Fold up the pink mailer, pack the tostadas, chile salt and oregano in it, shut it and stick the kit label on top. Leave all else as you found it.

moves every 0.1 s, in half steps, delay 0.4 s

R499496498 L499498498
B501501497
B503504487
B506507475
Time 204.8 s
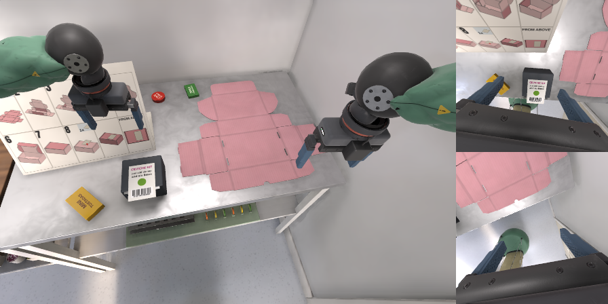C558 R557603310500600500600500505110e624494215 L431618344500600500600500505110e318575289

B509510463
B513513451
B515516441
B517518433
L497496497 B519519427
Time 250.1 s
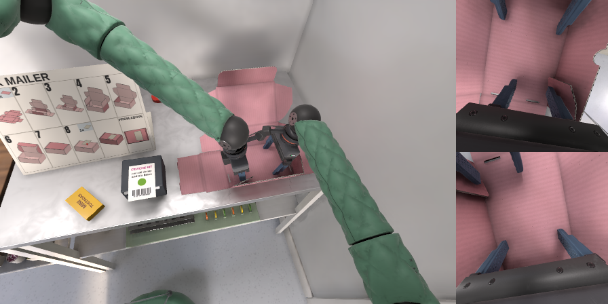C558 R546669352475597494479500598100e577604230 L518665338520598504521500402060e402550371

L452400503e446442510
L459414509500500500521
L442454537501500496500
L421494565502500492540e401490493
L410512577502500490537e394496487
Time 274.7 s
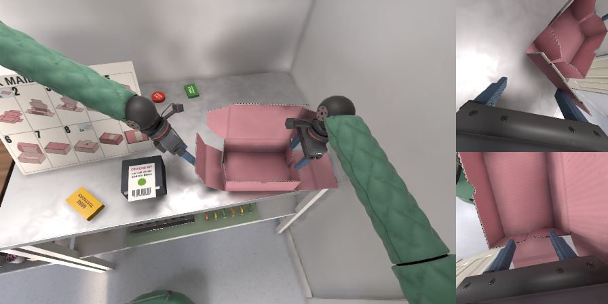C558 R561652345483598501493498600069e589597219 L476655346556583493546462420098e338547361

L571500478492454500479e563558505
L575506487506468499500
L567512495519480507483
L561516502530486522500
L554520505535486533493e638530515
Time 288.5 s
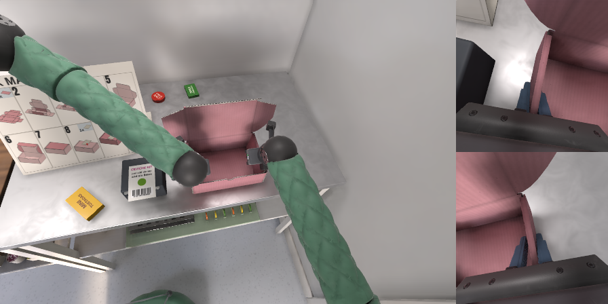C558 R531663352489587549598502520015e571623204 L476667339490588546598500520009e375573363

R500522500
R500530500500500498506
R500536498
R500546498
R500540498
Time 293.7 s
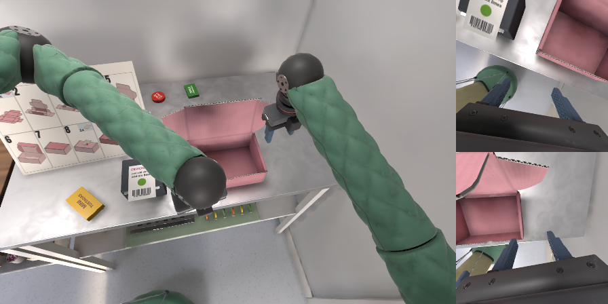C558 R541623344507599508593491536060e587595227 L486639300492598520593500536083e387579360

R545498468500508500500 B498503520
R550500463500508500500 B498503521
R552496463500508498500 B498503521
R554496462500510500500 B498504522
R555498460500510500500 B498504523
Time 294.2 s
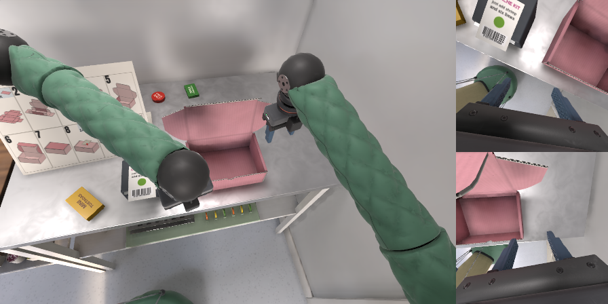C558 R541623344507599509593491536060e589595227 L478639303491598519591500542083e375579357

R553498459500508500500 B498503523
R557496458500508500500 B497503524
R560498457500510500500 B497504525
R558498456500510500500e527484457 B498504525
R560496457500510500500 B498504526
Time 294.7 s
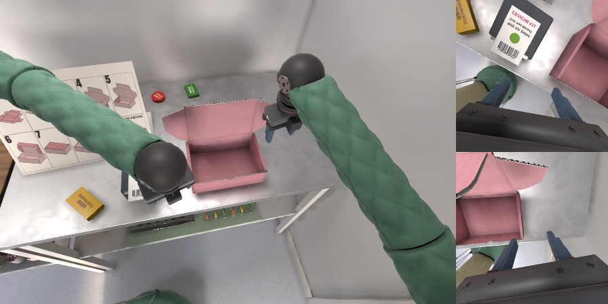C558 R541623344507599509593491536060e591594228 L468639307490598518588500548083e360579352

R559496459500510498500 B497504525
R562498455499512498500 B497504526
R560496455498512500500 B497504526
R560496457500510500500 B498504525
R558498456500510500500 B498504525
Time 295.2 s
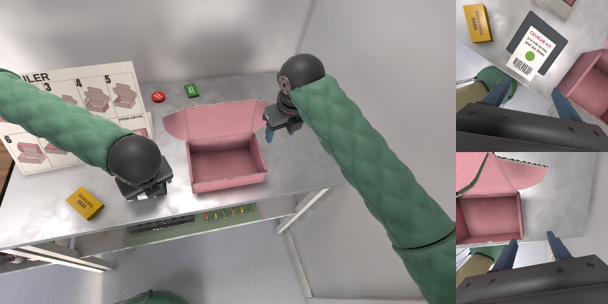C558 R541623344506599509593491536060e594590228 L454639310488598517583500556083e343579345

R560498457500510500500 B497504526
R562498457500510500500 B497504526
R557496458500510500500 B498504524
R557494458500510500500 B498504525
R555498460500508500500 B497504524
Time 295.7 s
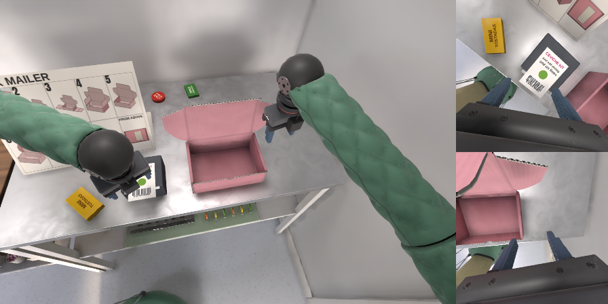C558 R541623344507599509593490536060e596585229 L440639311487598516577500564083e326579337

R555496460500508500500 B497504523
R555496460500510500500 B498504523
R551496461500510498500 B498503522
R550498465500508500500 B498503522
R548498464500508500500 B498503520
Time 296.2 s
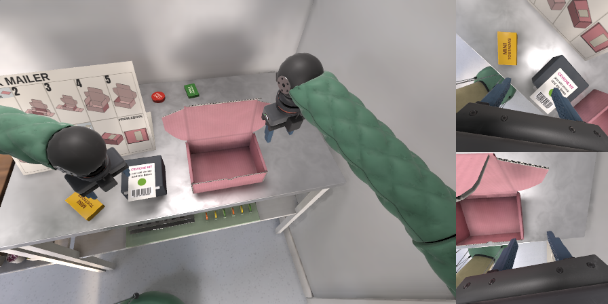C558 R541623345507599509593491536060e598579229 L427639312485598515572500570083e311579326

R545496468500508500500 B498503519
R542496469500506500500 B498503518
R540496471500506500500 B498503517
R536496472500506500500 B498503516
R535496473500506500500 B499502516
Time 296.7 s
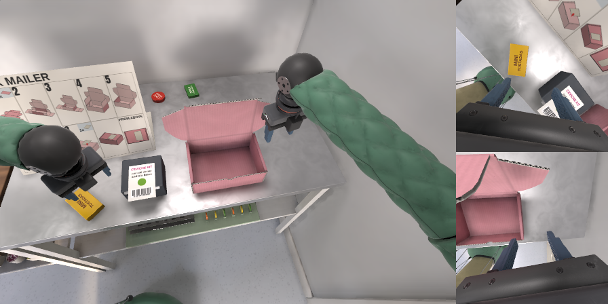C558 R541623345507599509593491536060e600571230 L414639311484598514565500576083e298579317

R530496476500506500500 B499502514
R530496478500506498500 B499502512
R526496479 B499502511
R521496482500504500500 B499501510
R516498483 B499501508
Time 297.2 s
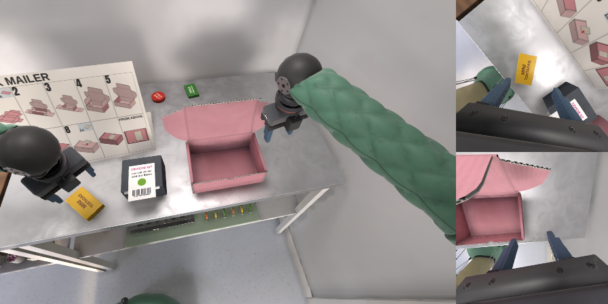C558 R541623345506599509593491537060e601563231 L406639310483598513561500580083e288579308

R516496485500504500500 B499501507
R513496489 B499501505
R506496493 B500501504
R503496495
R501496496 B500500501
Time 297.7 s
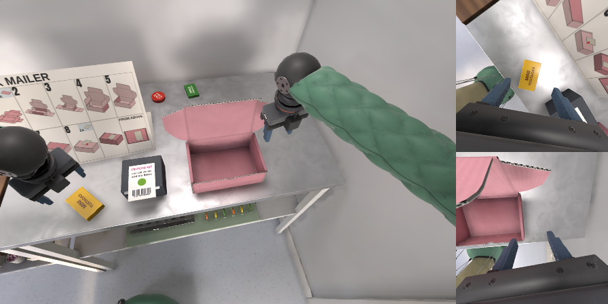C558 R540623345507599509593490537060e602557232 L399639309483598512557500582083e283579303

hold
hold
hold
Re497502514
Re498492516
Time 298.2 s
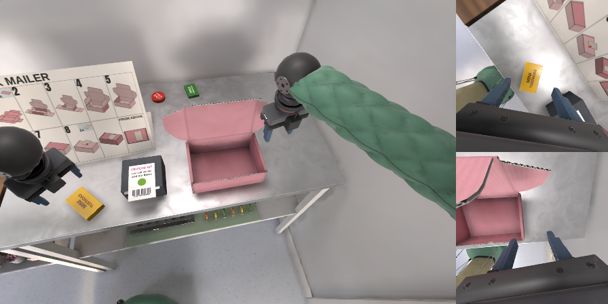C558 R540623345507599509593490537060e602554232 L397639309483598512556500583083e281579301

Re500486516
Re500484516
Re500484516
Re500482516
hold
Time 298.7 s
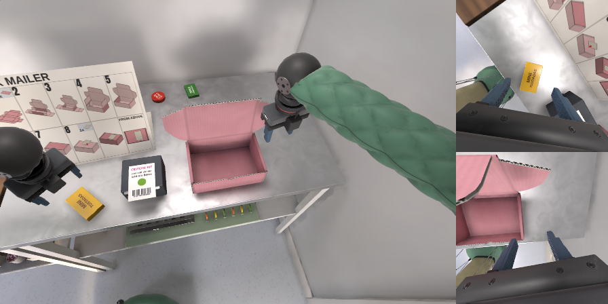C558 R541623345507599509592490537060e602552233 L397639309482598512556500583083e281579301

Re498490516
Re498488518
Re498486518
Re498490516
Re499490514
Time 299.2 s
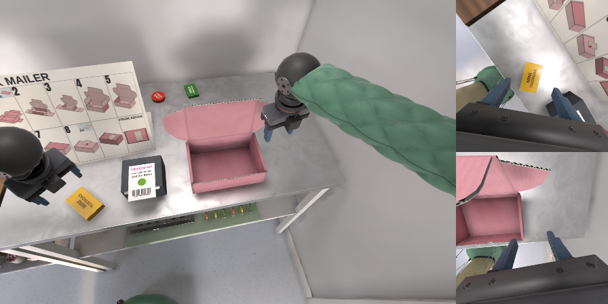C558 R541623345507599509593490537060e603546235 L397639309482598512556500583083e281579301

Re498490516
Re498488516
hold
Re498488516
hold
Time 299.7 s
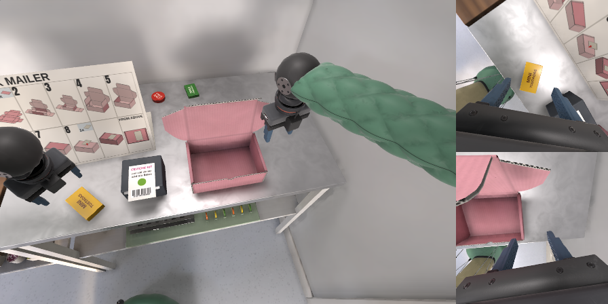C558 R541623345507599509593490537060e604540236 L397639309482598512556500583083e281579301

Re498486516
hold
Re495490519
Re495490521
Re498484518
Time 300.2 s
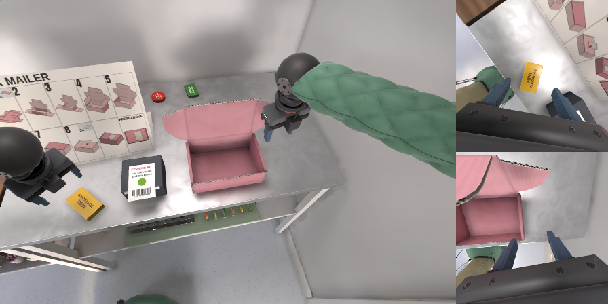C558 R541623345507599509593490537060e604536238 L397639309482598512556500583083e281579301

hold
Re496492518
Re495486521
hold
Re495488521
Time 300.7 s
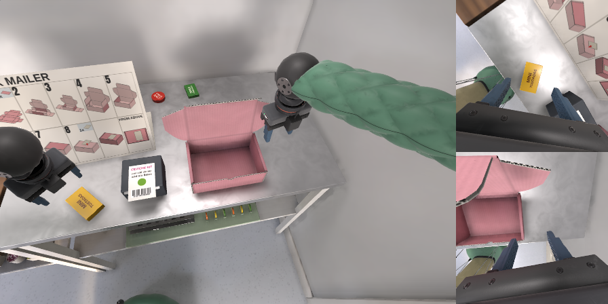C558 R541623345507599509593490537060e604532239 L397639309482598512556500583083e281579301

Re495486521
Re494482523
hold
Re495484521
Re494482523
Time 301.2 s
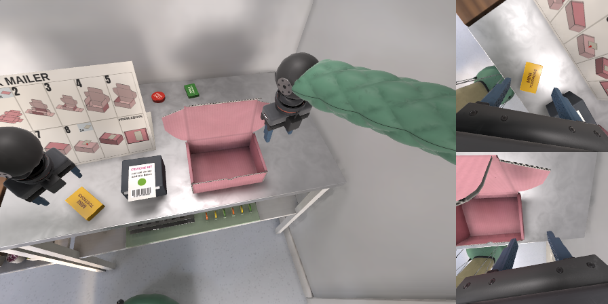C558 R541623345507599509593490537060e604528240 L397639309482598512556500583083e281579301

hold
hold
hold
hold
L498516500
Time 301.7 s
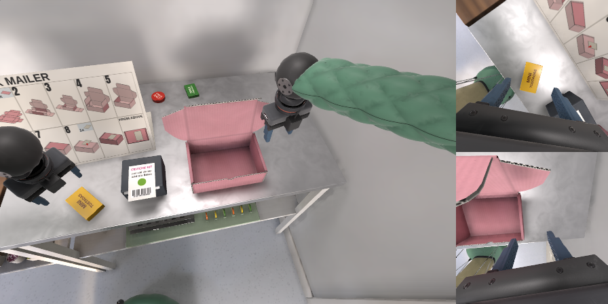C558 R541623345507599509593490537060e604523242 L397639309482598512556500583083e281578301

L498534500
L499554498500502500500
L500564498e508524492
L498570500e510524492
L498568500502502499500e510524492
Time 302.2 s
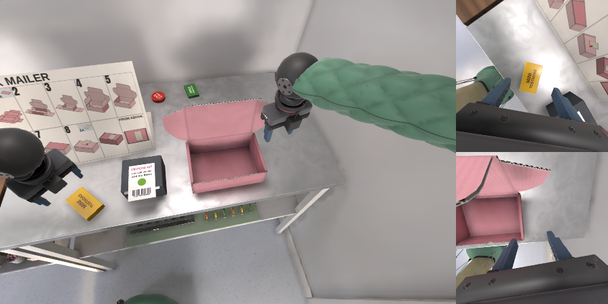C558 R541623345507599509593490537060e604523242 L397640309482598512556500583083e281579300

L498566500e509526490
L498560500e511524490
L499552498500502500500e512520493
L499542498500502500467e512518495
L499522498e508510500
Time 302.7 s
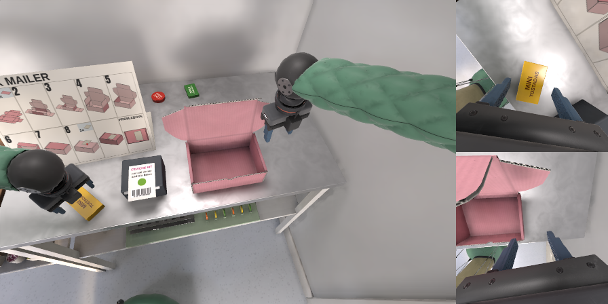C558 R541623345507599509593490537060e604523242 L398659309483598513557500582083e282585297

hold
hold
hold
hold
L499492498
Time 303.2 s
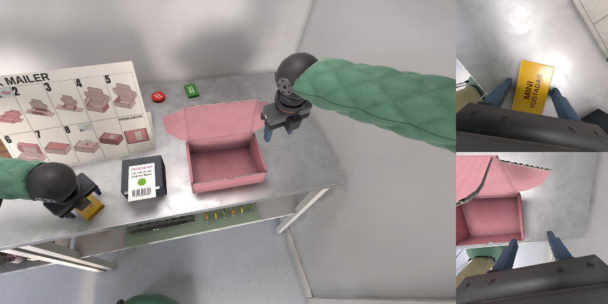C558 R541623345507599509593490537060e604523242 L398670309483598513558500581069e284590295

L500466500500500500493
L506434501500500500504
L523406506500504500500e518466535
L545392511500508500500e539462551
L570402519500514500500e568466561
L589428525500518502500e588478562
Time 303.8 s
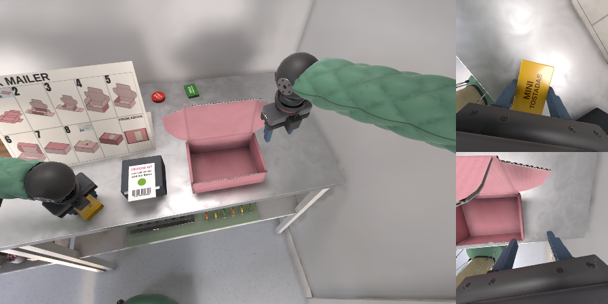C558 R541623345507599509593490537060e604523242 L398667309483598513558500581056e283590295

L609452534500524500500e606484563
L617474536500528500500e614490556
L621486535500530500500e615490550
L623488536500530498500e621488544
L621490535500530498500e619486537
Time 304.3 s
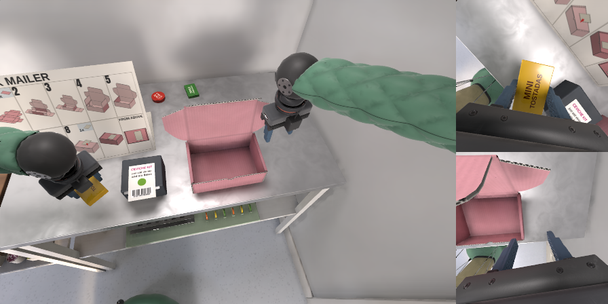C558 R541623345507599509593490537060e604523242 L412644314484598514565500576056e295582308

L623492536500530498500e620486531
L626492539502532499500e623486526
L625496538502532499500e621484519
L623504544500530498500e620486512
L618512549500528498500e616488505
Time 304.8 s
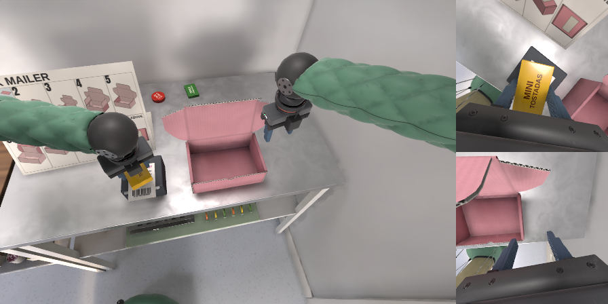C558 R541623345507599509593490537060e604523242 L444641324488598517583501556056e324578320

L613526552500528498500e614496497
L601532549502526499500e607500491
L564524532502516499500
L520506511
L498498501500502498500
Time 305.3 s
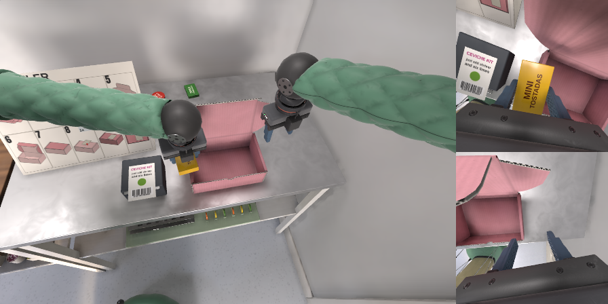C558 R541623345507599509593490537060e604523242 L477642337493598520595501531056e355574326

hold
hold
hold
hold
L499498498
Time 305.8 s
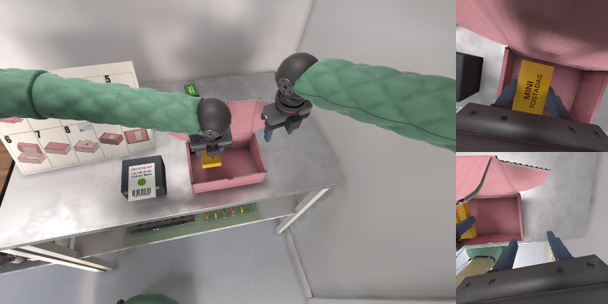C558 R541623345507599509593490537060e604523242 L491647344496598521598500519056e368574325

L494498499
L494496499
hold
hold
hold
